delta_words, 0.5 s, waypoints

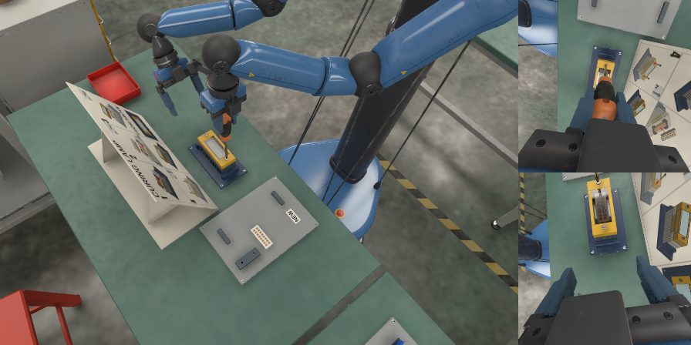R -163 872 703, 37 82 -44, -76 1 -65, 92. L -45 748 548, 1 100 1, -77 1 -63, 31. Base. Camera 1824, 5 88 48, 100 -5 0

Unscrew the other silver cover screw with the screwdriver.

R right 0 L up 3 tipaway 0 close 30 B500499500
